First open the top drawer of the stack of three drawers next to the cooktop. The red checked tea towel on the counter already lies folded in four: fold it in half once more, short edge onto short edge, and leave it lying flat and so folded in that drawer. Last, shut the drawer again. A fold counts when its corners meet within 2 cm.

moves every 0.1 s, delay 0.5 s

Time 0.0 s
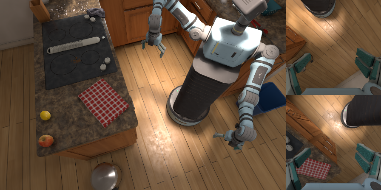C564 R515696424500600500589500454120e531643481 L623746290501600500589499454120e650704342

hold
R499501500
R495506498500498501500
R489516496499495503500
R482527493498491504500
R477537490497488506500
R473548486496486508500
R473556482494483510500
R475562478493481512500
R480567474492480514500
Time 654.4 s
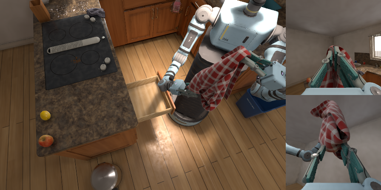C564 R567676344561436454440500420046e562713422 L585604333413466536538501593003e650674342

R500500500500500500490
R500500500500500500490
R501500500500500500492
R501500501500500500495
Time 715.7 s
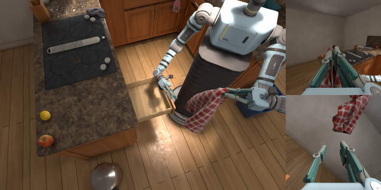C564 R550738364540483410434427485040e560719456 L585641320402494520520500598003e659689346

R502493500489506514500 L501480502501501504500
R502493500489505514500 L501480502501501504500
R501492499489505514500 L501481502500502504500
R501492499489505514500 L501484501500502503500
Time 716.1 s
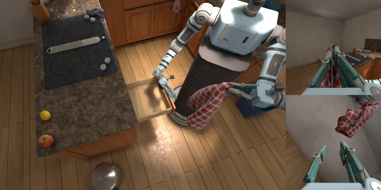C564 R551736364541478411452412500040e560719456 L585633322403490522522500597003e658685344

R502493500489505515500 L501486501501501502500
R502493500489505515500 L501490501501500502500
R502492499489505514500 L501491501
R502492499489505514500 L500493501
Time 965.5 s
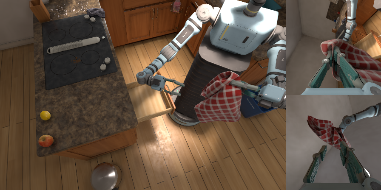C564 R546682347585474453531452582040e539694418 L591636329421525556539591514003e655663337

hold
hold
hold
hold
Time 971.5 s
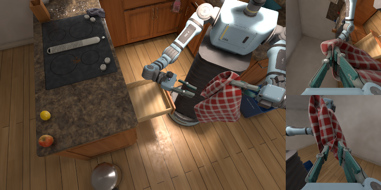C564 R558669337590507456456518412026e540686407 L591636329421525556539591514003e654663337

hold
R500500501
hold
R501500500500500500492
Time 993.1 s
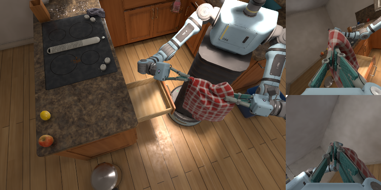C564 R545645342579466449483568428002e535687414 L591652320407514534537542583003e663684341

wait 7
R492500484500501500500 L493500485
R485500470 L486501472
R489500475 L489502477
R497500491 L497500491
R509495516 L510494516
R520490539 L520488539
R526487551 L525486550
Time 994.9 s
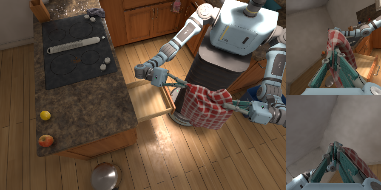C564 R542644335578467447482568429002e536681409 L588652314407515534537542583003e661680340

R475519455 L476518455
R481515463501500500500 L480515463
R493506484 L492507485
hold
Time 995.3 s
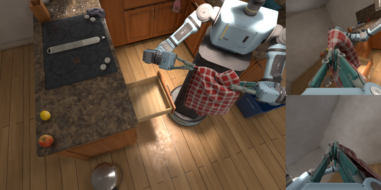C564 R552640354578467447481568429002e533693426 L598647333407515532536543583003e668689343

L503497506
hold
hold
hold
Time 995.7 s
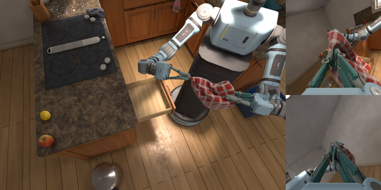C564 R545645342579465450484567428002e536687414 L591652320408514537539542582003e663684341

R499501497
hold
R500500500 L500500499
R500500500 L500500499
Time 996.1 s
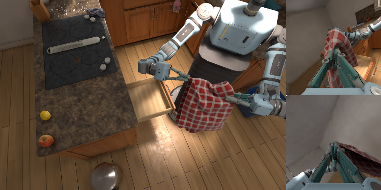C564 R545645342579466448482568428002e536687414 L591652321407514534537543583003e663684341

hold
R500500499
hold
hold
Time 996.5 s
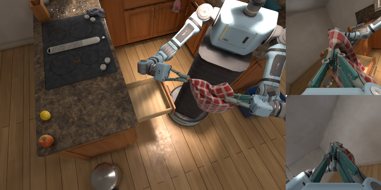C564 R545645341579466448483568429002e536687414 L591652319407514535537542583003e663684341

hold
hold
hold
hold
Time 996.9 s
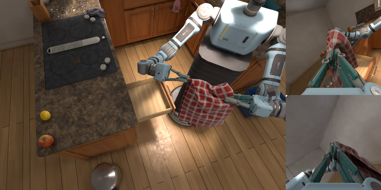C564 R545645341579466449482568429002e536686414 L591652319407514534537542583003e663684341

hold
hold
hold
hold
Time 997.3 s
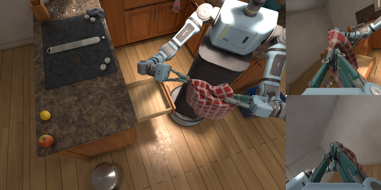C564 R545646341579466449483568429002e536686413 L591652319407514535537542583003e663684341

hold
hold
hold
hold
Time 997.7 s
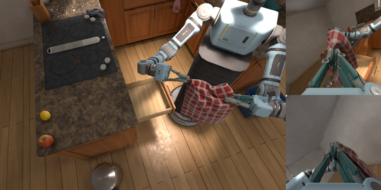C564 R545646341579466449482568429002e536686413 L591652319407514534537542583003e663684341

hold
hold
hold
hold
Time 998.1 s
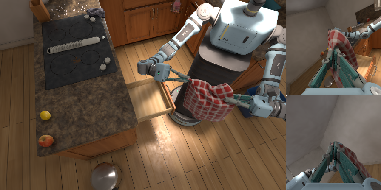C564 R545646341579466449482568429002e536686413 L591652319407514535537542583003e663684341

hold
hold
hold
hold
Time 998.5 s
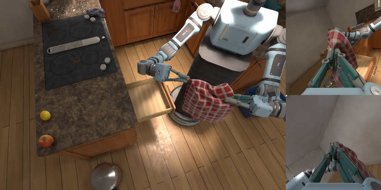C564 R545646341579466449482568429002e536686413 L591652319407514535537542583003e663684341

hold
hold
hold
hold
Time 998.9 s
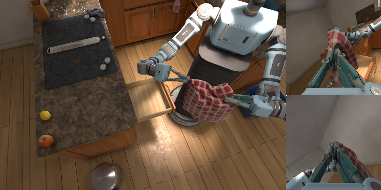C564 R545646341579466449482568429002e536686413 L591652319407514535537542583003e663684341

hold
hold
hold
hold
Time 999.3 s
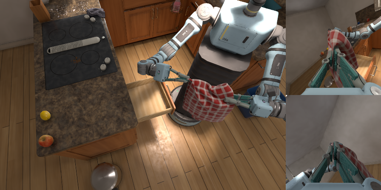C564 R545646341579466449482568429002e536686413 L591652319407514535537542583003e663684341

hold
hold
hold
hold
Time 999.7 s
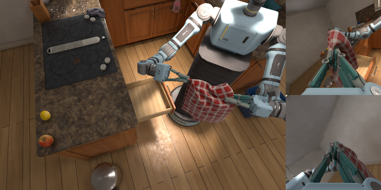C564 R545646341579466449482568429002e536686413 L591652319407514535537542583003e663684341

hold
hold
hold
hold
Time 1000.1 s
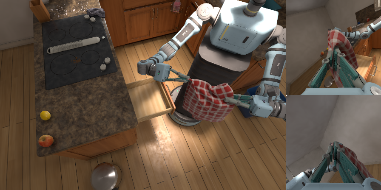C564 R545646341579466449482568429002e536686413 L591652319407514535537542583003e663684341

R499502502495502503500 L500498500499500500500
R499505504491504507500 L499496500497500500500
R499507504488506509500 L499495500496499500500
R499507504486506510500 L499495500495499500500
R499507504486506510500 L499495500495499501500
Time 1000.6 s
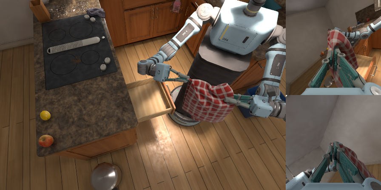C564 R545646341579466449482568429002e536686413 L591652319407514535537542583003e663684341

R499507504486507511500 L499494500496499501500
R499508504486507511500 L499494500496499500500
R500508503486506510500 L499494500495499500500
R501507502486506510500 L499495499495499500500
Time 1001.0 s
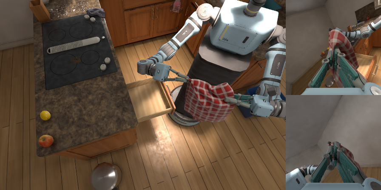C564 R544647342579467448473558423002e535688415 L590651319407516534537545581003e662683341

R501507502486507511500 L499495499495499501500
R501508503486507511500 L499495499495499501500
R501507504485507511500 L498495499495499500500
R501506504485508509500 L499495499495499500500
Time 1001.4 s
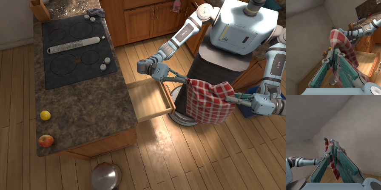C564 R544651343578468447457535417002e535689417 L590649319407517531536551578003e661682340

R502507503486509508500 L499494499495499500500
R502507502486510507500 L499495499495499500500
R503506502485510507500 L499495499495498500500
R503505502485510508500 L499495499496498500500
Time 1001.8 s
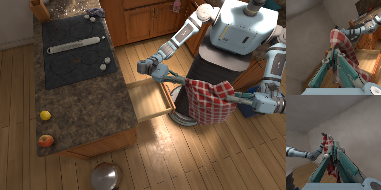C564 R544654345578469445444507417002e535692420 L589647318406519528534557574003e660680340

R503506502486510508500 L498495498496498500500
R503506503486510507500 L498495498496497500500
R504506503486509507500 L498495499496497499500
R504506502486509507500 L498496499496497499500
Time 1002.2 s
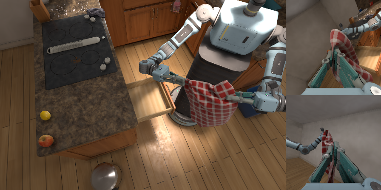C564 R545657346574466441434483427002e537697425 L589645318406522526534562570003e659678339

R504505501486510507500 L498496498496497499500
R505505501486510507500 L498495498496497500500
R506506500486510508500 L498496498496497499500
R505505500486511508500 L498496498496497499500
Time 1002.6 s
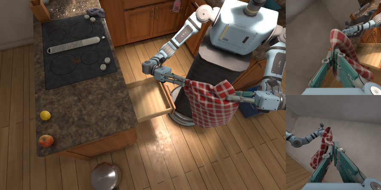C564 R546660346569462438428464441002e539701428 L588643317405523522532566568003e658677339

R505505500488511508500 L497496497496497499500
R505505499489512508500 L497496497496496500500
R504505498489512508500 L497497498496496500500
R504505498489513508500 L498497497498496499500
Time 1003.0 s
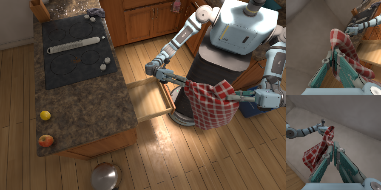C564 R548662347564456437425446462002e542705431 L587641316405526516530569565003e657676339

R505505499489513508500 L498497497499496498500
R506505498489513508500 L498496497500496498500
R506505498489513509500 L497496497500496499500
R506505498489513509500 L497497497500496499500
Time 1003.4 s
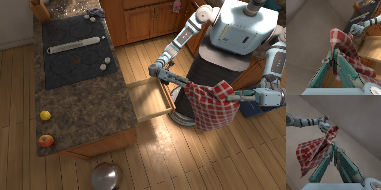C564 R550664346559452435428432486002e546708433 L585640315404528511528573563003e655674339

R505505498489513509500 L497498497500495499500
R505505497489513508500 L497497496500495498500
R505505497489513508500 L497497497499496498500
R505505497489513508500 L498497497499496498500
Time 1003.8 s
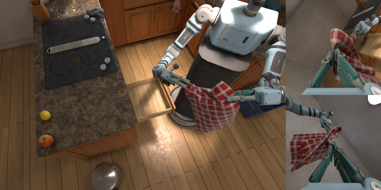C564 R552667345552447433437423511002e551712435 L584638314405530505526573563003e653673340

R505506497490513509500 L498497497500496499500
R505505498491511508500 L498498497500496499500
R504503499492509506500 L498498498500497499500
R502502499495506504500
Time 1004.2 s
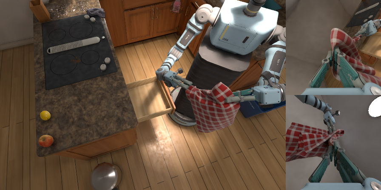C564 R555669344546442432451420535002e556715435 L583637312405532499524572565003e651671340

R501501500 L500499500499499500500
hold
hold
hold
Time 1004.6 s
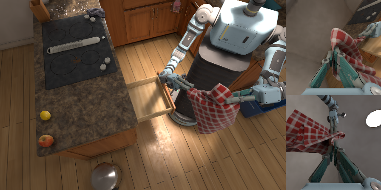C564 R557671343541437434469422555002e561717433 L582636311406534494522572566003e649670341

hold
R500499501 L501499501
R501499503 L502498503
R501499504
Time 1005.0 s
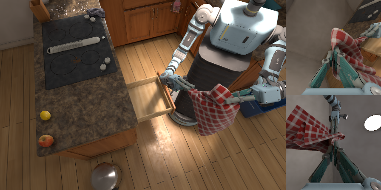C564 R557672342539435434475424560002e563717433 L581636310407535492521572566003e649670341

L501499502
hold
hold
hold
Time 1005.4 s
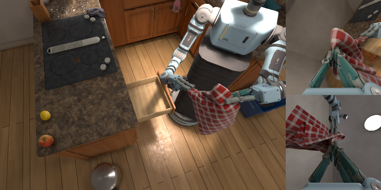C564 R557672343539435435474424560002e563717433 L581636310407535492521572566003e649670341

hold
hold
hold
hold
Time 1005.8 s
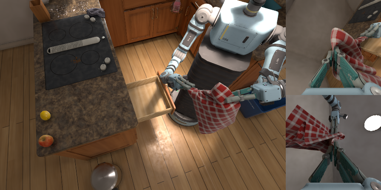C564 R557671343539436435474424560002e563717434 L582636311407535492521572566003e649670341

hold
hold
hold
hold
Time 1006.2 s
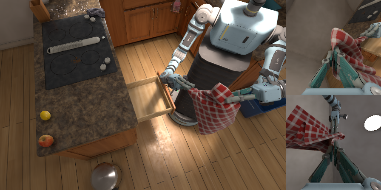C564 R557671343539435435474424560002e563717434 L582636311407535492521572566003e649670341

hold
hold
hold
hold
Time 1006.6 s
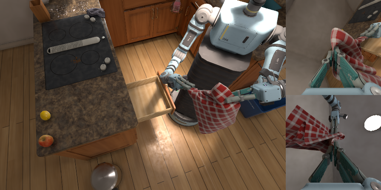C564 R557671343539435435474424560002e563717434 L582636311407535492521572566003e649670341

hold
hold
hold
hold
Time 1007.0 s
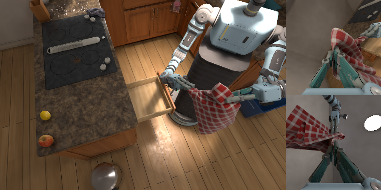C564 R557671343539435435474424560002e563717434 L582636311407535492521572566003e649670341

hold
hold
hold
hold
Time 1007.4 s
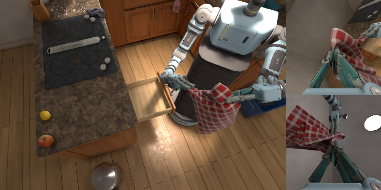C564 R557671343539435435474424560002e563717434 L582636311407535492521572566003e649670341

hold
hold
R501503497499499498500
R503505494499499496500
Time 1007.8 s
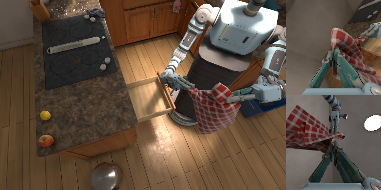C564 R557671343539435435474424560002e563717434 L582636311407535492521572566003e649670341

R503506492498498496500
R503507492498498496500
R503507492498498496500
R504507493499499496500
R503507493499499496500
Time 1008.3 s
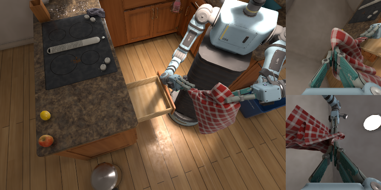C564 R558672343539434436472425560002e563717433 L582636311407535492521572566003e649670341

R503507494498499496500
R503506493498498496500
R503506492499498496500
R502506493499498496500
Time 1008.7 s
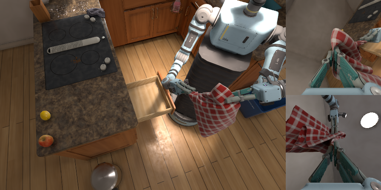C564 R559675339536429439466429562002e567717428 L582636311407535492521572566003e649670341

R502506494499499496500
R501504496
R501501499500500499500
hold
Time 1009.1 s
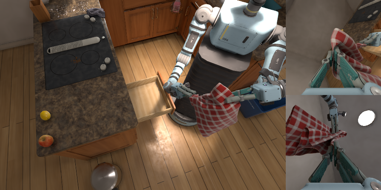C564 R560678336533425442460433563002e569716423 L582636311407535492521572566003e649670341

hold
R500500500
R500500500500500500518
hold
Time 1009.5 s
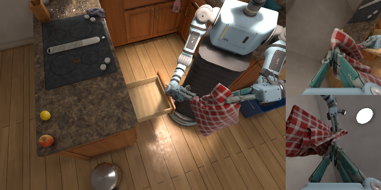C564 R561680334530423443456436563002e570714420 L582636311407535492521572566003e649670341

hold
hold
hold
hold
hold
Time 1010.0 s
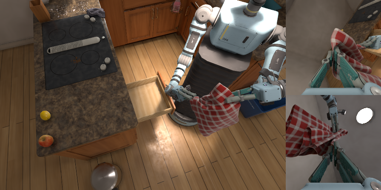C564 R561680334530423443456436563005e570714420 L582636311407535492521572566003e649670341

hold
hold
R499504503
R498507506501500501500
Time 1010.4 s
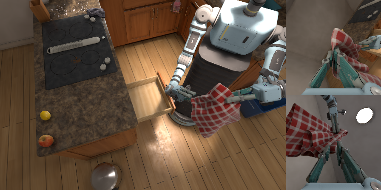C564 R561680334530423443456436563020e570714420 L582636311407535492521572566003e649670341

R497509507
R497509507501500501500
R497507507
R497507507501500501500
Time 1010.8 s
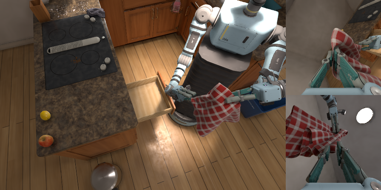C564 R561680334530423443456436563020e570714420 L582636311407535492521572566003e649670341

R496506507
R496506508501501502500
R497505508502503505500
R497505508502506509500
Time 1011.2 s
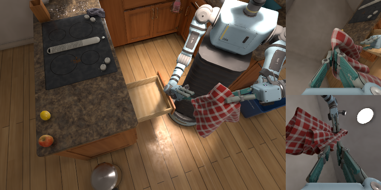C564 R560684336531424442457435562020e569715422 L582636311407535492521572566003e649670341

R496505509502509513500
R495505510502510515500
R495505512503510515500
R495505513503510515500
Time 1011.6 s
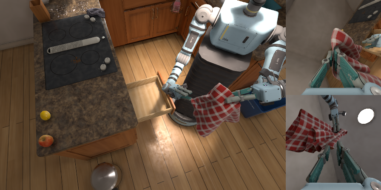C564 R558686339532426441459433562020e568716425 L582636311407535492521572566003e649670341

R495505514502510515500
R494505514502510515500
R493505514503510515500
R493505513502509514500
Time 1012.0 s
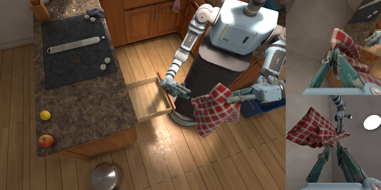C564 R557689343536434434478425563020e565718432 L582636311407535492521572566003e649670341

R494505512502508512500
R495504510502507510500
R498502505501504506500
hold
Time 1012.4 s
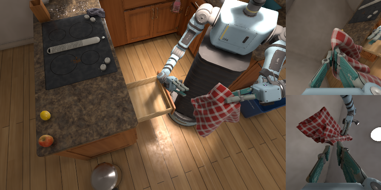C564 R554691349539448424509420559020e560719447 L582636311407535492521572566003e649670341

R501500500499500500500
hold
R500500500
R500499500500500501540
